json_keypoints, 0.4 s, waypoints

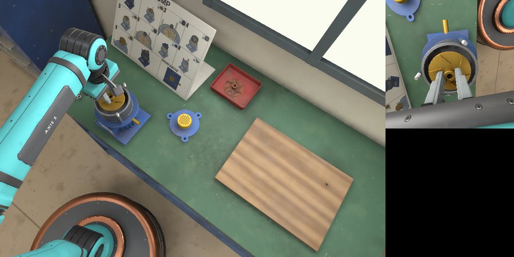R 541 -28 192, 0 0 -100, -97 23 0, 21. Camera 226 -367 922, 36 8 -93, 27 -96 2
{"arm": {"points": [540.5, -28.3, 312.4, 560.8, -33.3, 192.5, 520.6, -23.7, 192.4]}}

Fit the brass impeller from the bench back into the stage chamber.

{"arm": {"points": [540.7, -28.4, 285.3, 550.7, -30.9, 165.3, 531.2, -26.2, 165.3]}}
